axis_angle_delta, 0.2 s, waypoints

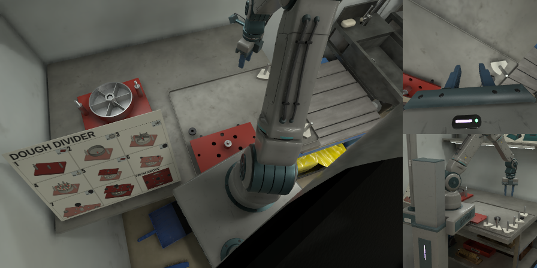R 470 -266 146, 0 0 -100, 37 -93 0, 39. Base. Camera 15 224 809, 36 -24 -90, -51 -86 2

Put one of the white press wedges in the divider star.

position: -1.8 -10.1 -0.7; rotation: 0.00 0.00 1.00 2.0; gripper: 3.6
base: -0.1 0.0 -0.1
